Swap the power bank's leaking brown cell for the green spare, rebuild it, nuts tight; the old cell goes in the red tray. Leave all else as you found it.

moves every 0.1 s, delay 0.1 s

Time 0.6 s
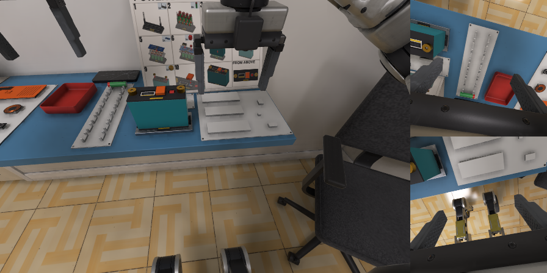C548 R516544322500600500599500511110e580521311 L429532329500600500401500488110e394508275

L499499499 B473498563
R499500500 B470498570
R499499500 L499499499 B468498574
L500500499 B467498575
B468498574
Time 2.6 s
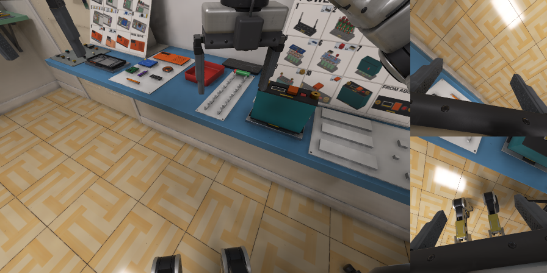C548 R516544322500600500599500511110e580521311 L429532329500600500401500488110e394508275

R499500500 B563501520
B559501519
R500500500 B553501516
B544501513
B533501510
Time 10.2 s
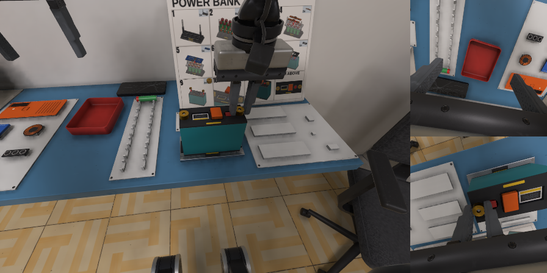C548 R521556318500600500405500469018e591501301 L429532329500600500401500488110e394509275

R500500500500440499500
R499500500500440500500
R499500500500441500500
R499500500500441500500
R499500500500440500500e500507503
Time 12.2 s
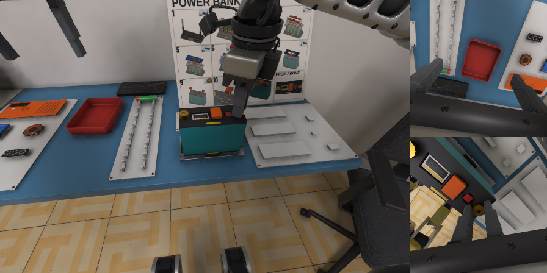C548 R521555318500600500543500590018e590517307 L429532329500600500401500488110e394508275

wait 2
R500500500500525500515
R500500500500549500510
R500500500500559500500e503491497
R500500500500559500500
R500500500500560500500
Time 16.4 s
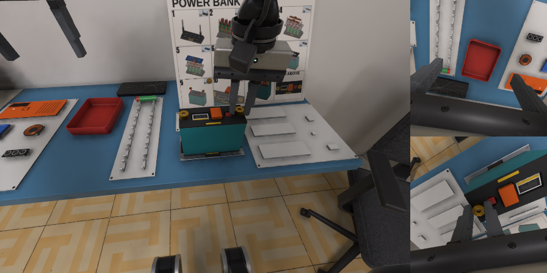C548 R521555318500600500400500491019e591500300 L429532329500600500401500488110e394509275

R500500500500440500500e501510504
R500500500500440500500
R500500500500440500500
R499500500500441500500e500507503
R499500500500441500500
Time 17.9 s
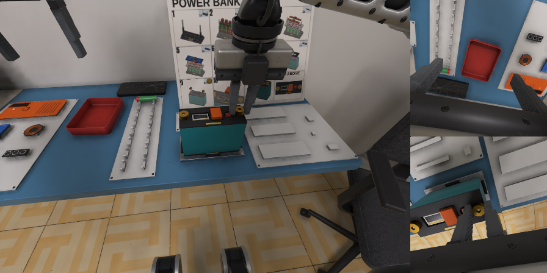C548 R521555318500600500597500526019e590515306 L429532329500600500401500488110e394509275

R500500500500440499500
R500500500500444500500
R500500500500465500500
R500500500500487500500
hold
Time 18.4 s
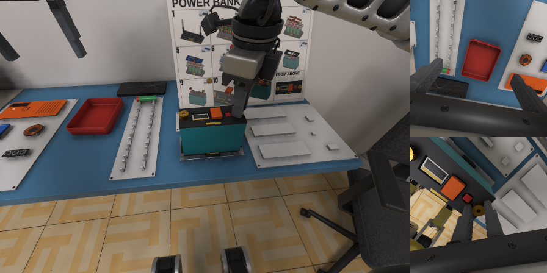C548 R521555318500600500543500590019e590518307 L429532329500600500401500488110e394509275

hold
R500500500500525500515e501493498
R500500500500549500509
R500500500500559500500
R500500500500560500500
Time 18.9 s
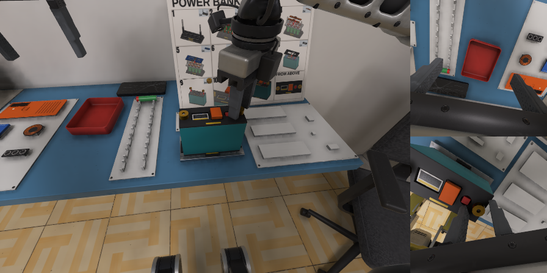C548 R521555318500600500578500562028e590515306 L429532329500600500401500488110e394508275

R500500500500560501500e502491497
R500500500500559501500
R500500500500559500500
R500500500500560500500e500491497
R500500500500560500500
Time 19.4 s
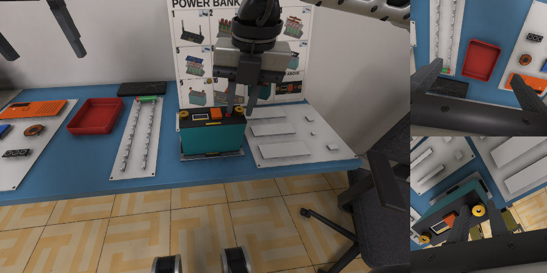C548 R521556318500600500591500458028e590511305 L429532329500600500401500488110e394509275

R500499499500560501500
R500500499500560501500e501490496
R500500500500559500500
R500500500500559500500
R500500500500560500500
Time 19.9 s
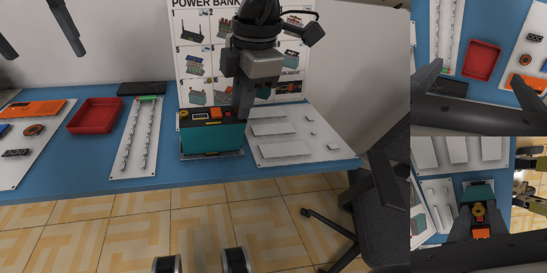C548 R521555318500600500504500400028e591506303 L429532329500600500401500488110e394508275

R500500500500560500500e500487495
R500499500501559500500
R500500500501559500500
R500500500500560501500
R500500500500560501500
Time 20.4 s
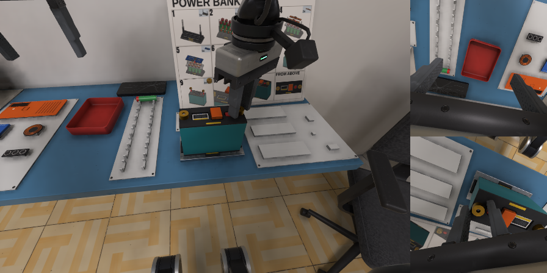C548 R521555318500600500413500451028e591501301 L429532329500600500401500488110e394509275

R500500500500560500500e498487494
R500500500500559500500
R500499500500560500500
R500500500500560500500
R499500500500559500500e496486494
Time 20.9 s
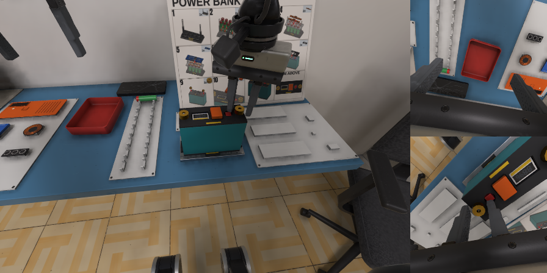C548 R521555318500600500418500557028e590494298 L429532329500600500401500488110e394508275

R500500500500559500500
R500500500500556500500
R500500500500535500500
R500500500500513500500
hold
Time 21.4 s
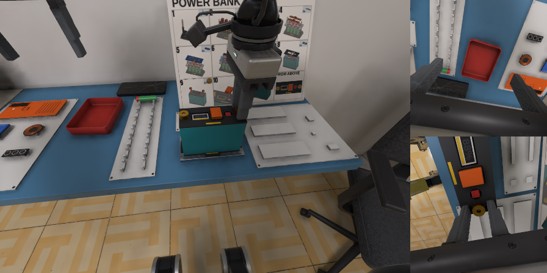C548 R521555318500600500489500599028e588490295 L429532329500600500401500488110e394509275

hold
R500500500500475500488
R500500500500451500500
R500500500500441500500e504512506
R500500500500440500500
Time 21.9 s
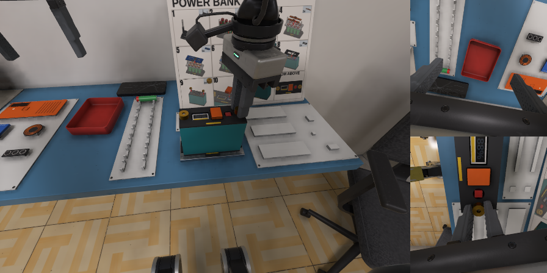C548 R521555318500600500456500590019e589492297 L429532329500600500401500488110e394508275

R500500500500440500500
R500500500500441500500
R500500500500441500500e501510505
R500500500500440500500
R500500500500440500500
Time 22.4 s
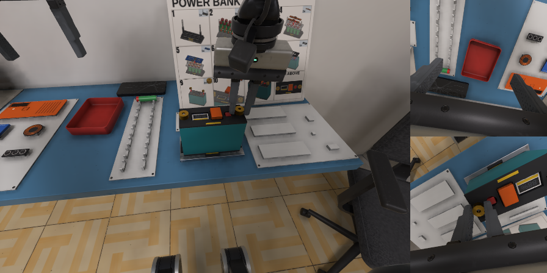C548 R521555318500600500400500502019e590499300 L429532329500600500401500488110e394509275

R500500500500440500500
R499500500500440500500e500509504
R499500500500440500500
R499500500500440500500
R499500500500441500500
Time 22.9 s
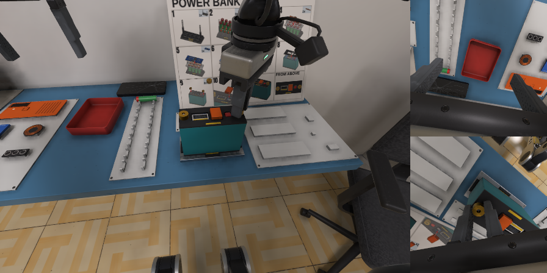C548 R521555318500600500454500411019e591505302 L429532329500600500401500488110e394509275

R499500500500441500500e500508503
R499500500500440500500
R499500500500440500500
R499500500500440500500
R499500499500440500500e499506502
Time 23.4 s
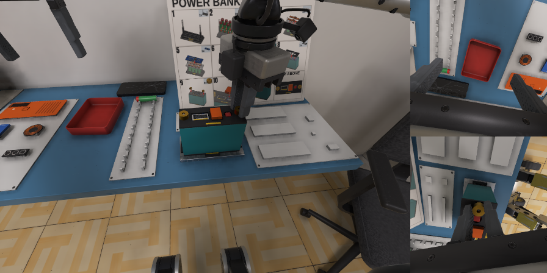C548 R521555318500600500566500425019e591511305 L429532329500600500401500488110e394509275

R499500499500440500500
R499500499500440499500
R499500500500440499500
R500500500499440500500
R500500500499441500500e499506502
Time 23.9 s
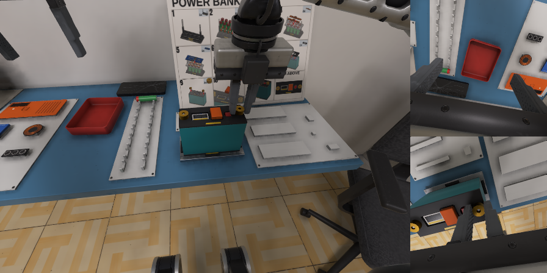C548 R521555318500600501597500526019e590515306 L429532329500600500401500488110e394508275

R500500500500441500500
R500500500500444500500
R500500500500464499500
hold
hold
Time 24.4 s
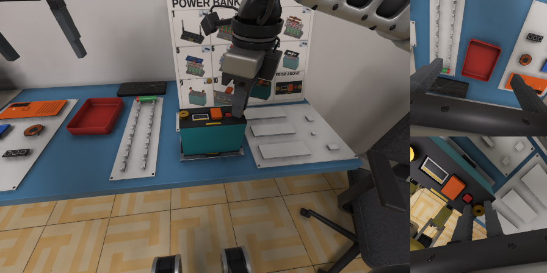C548 R521555318500600500543500590019e589518307 L429532329500600500401500488110e394509275

hold
R500500500500524500509
R500500500500549501500e502492497
R500500500500559501500
R500500500500560500500
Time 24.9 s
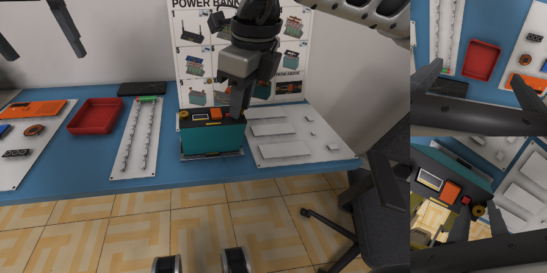C548 R521555318500600500578500562028e590515306 L429532329500600500401500488110e394509275

R500500500500560500500
R500500500500560500500e501490497
R500500500500559500500
R500500500500559500500
R500500500500560500500
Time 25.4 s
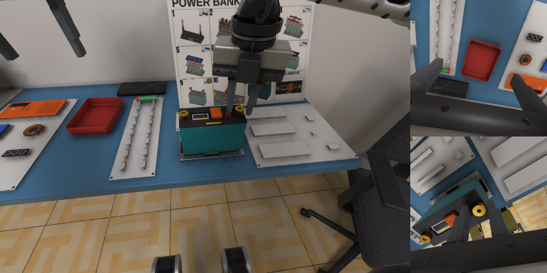C548 R521555318500600500591500458028e590511305 L429532329500600500401500488110e394508275

R500500500501560501500e502490496
R500500500501560501500
R500500500500560500500
R500500500500559500500e500490496
R500500500500559500500
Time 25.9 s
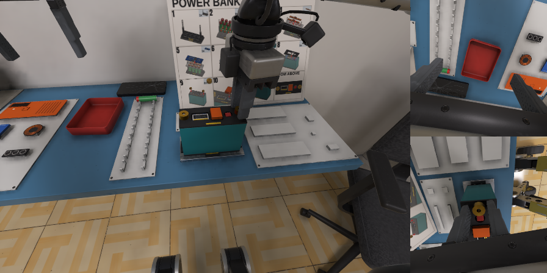C548 R521555318500600500514500401028e591508304 L429532329500600500401500488110e394509275

R500499499500560501500
R500500500500560501500e500490496
R500500500500559500500
R500500500500559500500
R500500500500560500500e499487494
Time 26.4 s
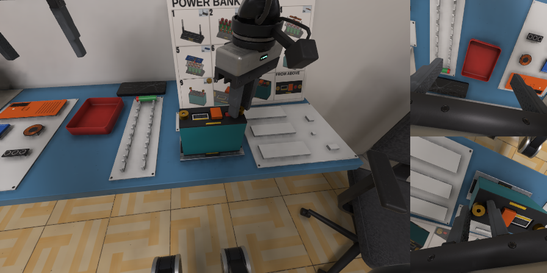C548 R521555318500600500413500451028e591501301 L429532329500600500401500488110e394509275

R500500500500560500500
R500499500501560500500
R500500500500560500500
R500500500500559500500
R500500500500559500500e497485493
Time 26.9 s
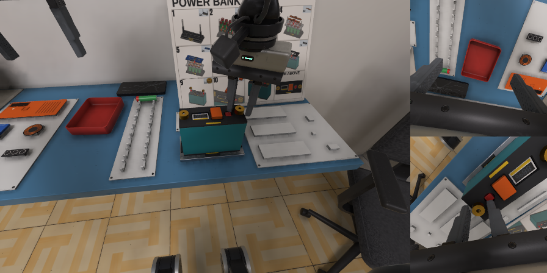C548 R521555318500600500418500557028e590495298 L429532329500600500401500488110e394508275

R500500500500560500500
R500500500500556500500
R500500500500535500500
R500500500500513500500
hold
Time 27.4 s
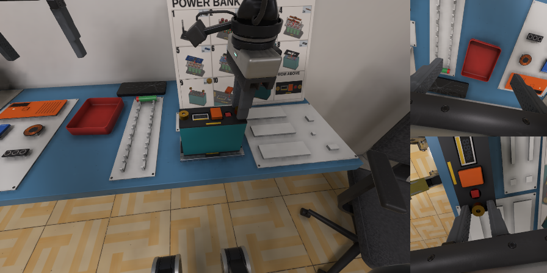C548 R521555318500600500489500599028e588490295 L429532329500600500401500488110e394509275

R500500500
R500500500500495500488
R500500500500475500500
R500500500500453500500
R500500500500443500500
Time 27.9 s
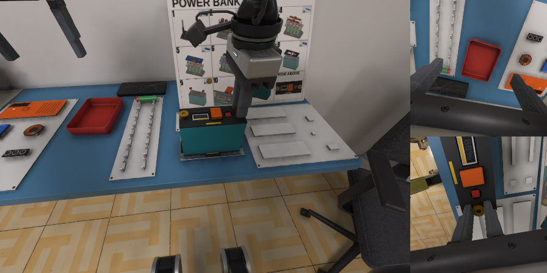C548 R521555318500600500475500597018e588491296 L429532329500600500401500488110e394509275

R500500500500441500500e503511505
R500500500500440500500
R500500500500440500500
R500500500500440500500
R500500500500440500500e501509504
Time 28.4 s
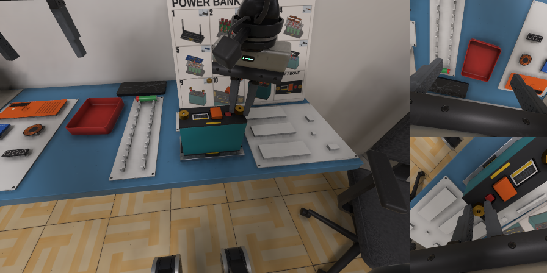C548 R521555318500600500401500512018e590499300 L429532329500600500401500488110e394508275

R500500500500441500500
R500500500500441500500
R499500500500440500500
R499500500500440499500
R499500500500440499500e499508504
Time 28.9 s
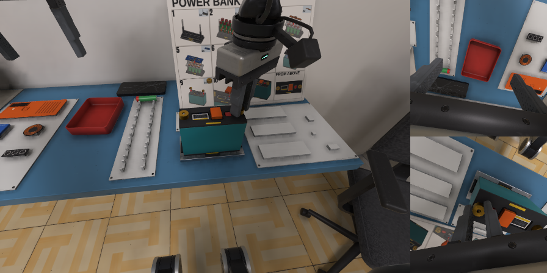C548 R521555318500600500444500417018e591505302 L429532329500600500401500488110e394508275

R499500500500440500500
R499500500500440500500
R499500500500441500500
R499500500499441500500e499507503
R499500500499440500500
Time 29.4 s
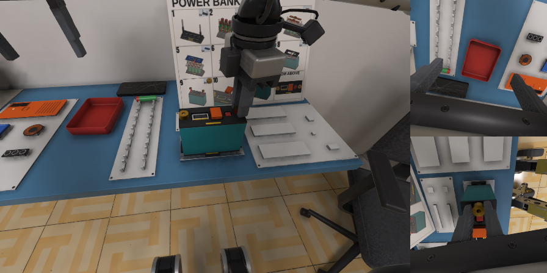C548 R521555318500600500548500412018e591510304 L429532329500600500401500488110e394508275

R499500499500440500500
R499500499500440500500
R499500500500440500500e499507502
R500500500500440500500
R500500500500440500500
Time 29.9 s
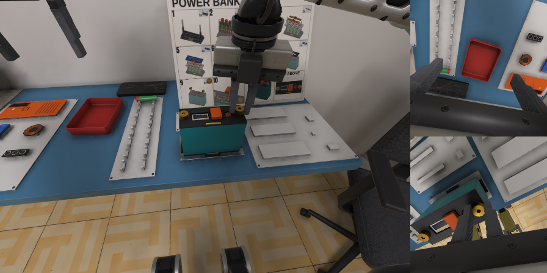C548 R521555318500600500600500504018e590514306 L429532329500600500401500488110e394508275

R500500500500440499500
R500500500500441499500e499505502
R500500500500445500500
R500500500500465500500
R500500500500486500500
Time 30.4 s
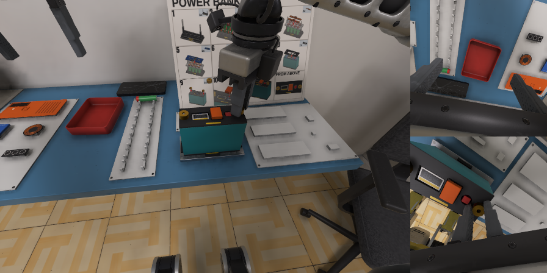C548 R521555318500600500547500588018e590518307 L429532329500600500401500488110e394508275

hold
hold
R500500500500525500510
R500500500500550500500
R500500500500559500500e502490497
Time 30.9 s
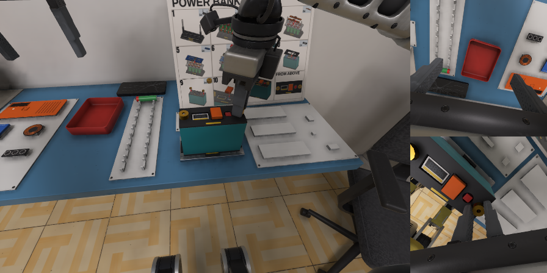C548 R521555318500600500554500584026e590517307 L429532329500600500401500488110e394508275

R500500500500559500500
R500499500500560500500
R500500500500560501500
R500500500500560501500
R500500500500560500500e501490497
